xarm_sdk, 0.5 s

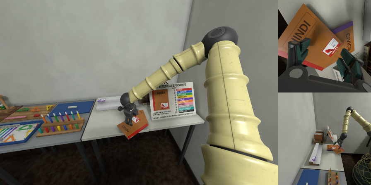R 654 -276 79, 27 -23 -94, 54 -77 34, 86. Base. Head -29 28. Camera 129 -45 606, 77 -43 -47, -48 -88 0
arm.set_servo_cartesian([653.5, -276.0, 79.4, 159.9, -4.7, 36.5])
arm.set_gripper_position(650)
base.move(0.0, 0.0, 0.0)
head.move(-28.9, 28.1)

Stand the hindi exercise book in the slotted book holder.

arm.set_servo_cartesian([607.6, -214.7, 93.1, 132.8, -7.5, 22.9])
arm.set_gripper_position(395)
